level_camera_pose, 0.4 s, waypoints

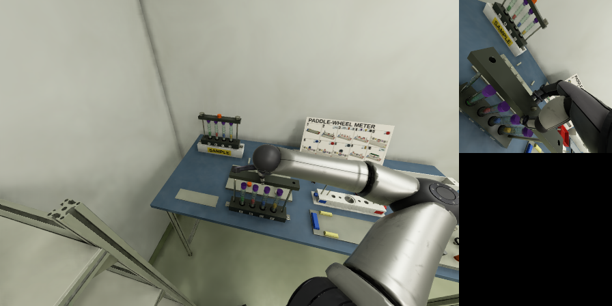R 123 428 373, 11 99 -2, 26 -1 97, 30, tips 13 17 105, 20 59 105, 6 60 106, -9 36 47. Base. Head -24 40. Camera 1509, 0 64 77, 100 0 0
R531607343511599498526499597030t500500500i500500500m500500500r500500500 B500500500 E500500

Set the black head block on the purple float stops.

R531608343511599498526499597015t503528491i498485496m499486495
